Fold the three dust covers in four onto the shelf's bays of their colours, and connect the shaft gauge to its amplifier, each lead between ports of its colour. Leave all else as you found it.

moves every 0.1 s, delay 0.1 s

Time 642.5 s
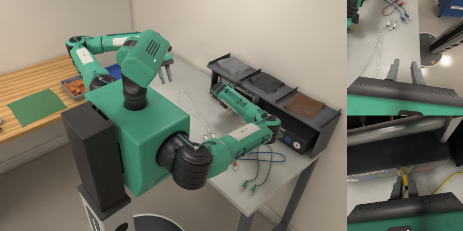C540 R580752571546579540565500424013e587695462 L493710564530581449414500449029e384671581

R502501501500503500500
R502501501499503502500
R502500500499502503500
R502500500499499502500
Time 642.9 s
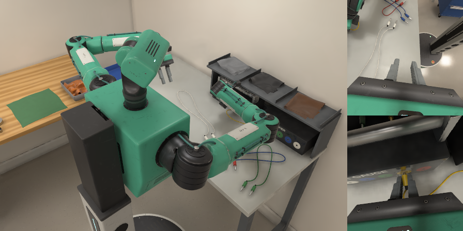C540 R580752571548580537562499422013e586695463 L493709564530581449414500449029e384671581

R502501500500498501500
R502501500501499500500
R502501500501499499500
hold
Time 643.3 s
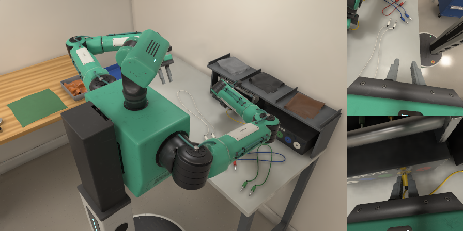C540 R580752571546580538563500422013e586695462 L493710564530581449414500449029e384671581

hold
R502500500500500501500
R503500501499500502500
hold
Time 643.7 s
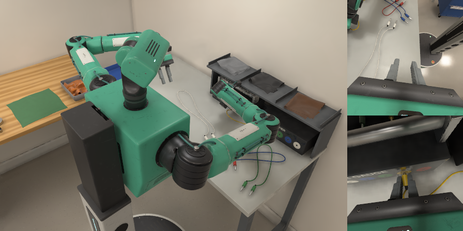C540 R580752571546580538563500423013e586695462 L493710564530581449414500449029e384671581

R504501501
R505501502
R505501502
R505501502
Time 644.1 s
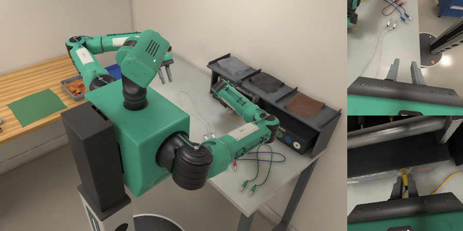C540 R580752571545581537563500423013e586695463 L493709564530581449414500449029e384671581

R505501502
hold
hold
hold
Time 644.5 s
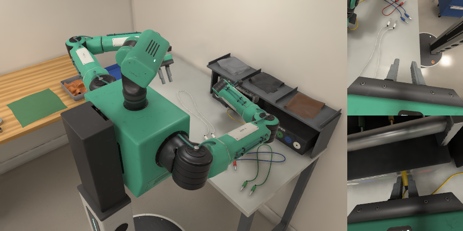C540 R581752572545581537563500423013e586695463 L493710564530581449414500449029e384671581

R504501501500500501500
R505501502
R505501502500499500500
R505501502501498499500
hold
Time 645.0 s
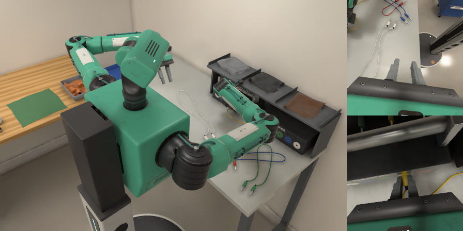C540 R581752572544582537564500423013e586695463 L492709564530581449414500449029e384671581

R505502502502499498500
R505502502502500497500
R504502502502501498500
R504501502501502499500
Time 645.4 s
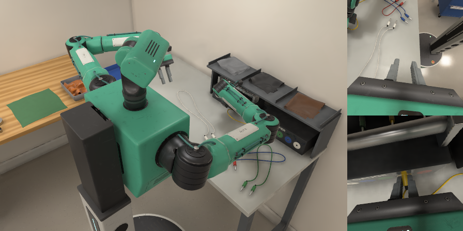C540 R581752572545581538564500423013e586695463 L493709564530581449414500449029e384671581

R504501502501502500500
R504501502500502501500
R505501502500501501500
hold
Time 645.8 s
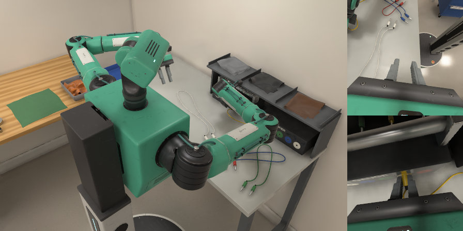C540 R581752572546581537563500422013e585695463 L493709564530581449414500449029e385671581

R505501502501499500500
hold
R505501502501499499500
Re499498502
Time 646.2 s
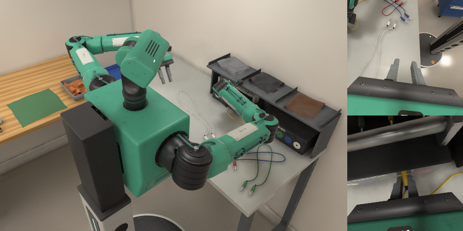C540 R581752572545581537563500422013e586695463 L493709564530581449414500449029e385671581

hold
hold
R503501501501500500500
R502500500
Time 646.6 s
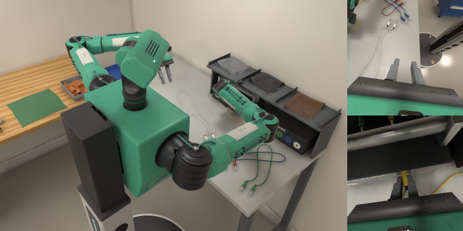C540 R581752572545581537563500423013e586694463 L493709564530581449414500449029e385671581

R501500499500500501500
R500499498
R499499498
R499499497
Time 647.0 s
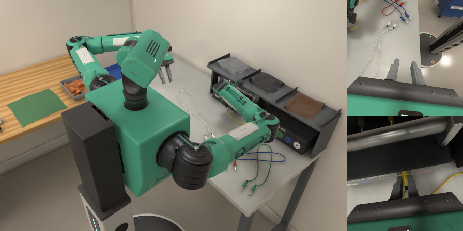C540 R581752572545582537563500423013e586694463 L493710564530581449414499449029e384671581

R498499497
hold
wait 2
R497499496
hold
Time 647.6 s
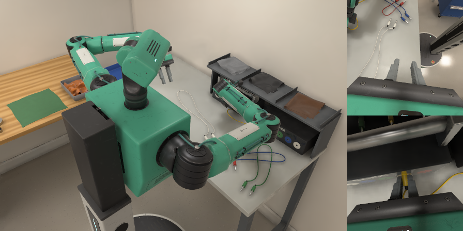C540 R581752572545581537564501423013e586694463 L493710565530581449414499449029e384671580

hold
hold
R498499497499500501513
R499499498
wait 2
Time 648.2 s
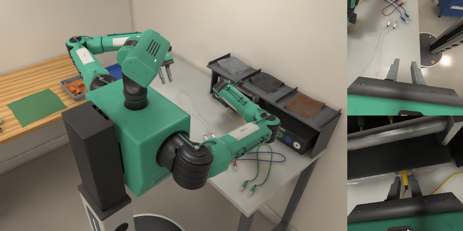C540 R581752571544582537564501423026e587694462 L493710564530581449414500449029e384671580

R499497497
R497493495
R494488491
R490484489
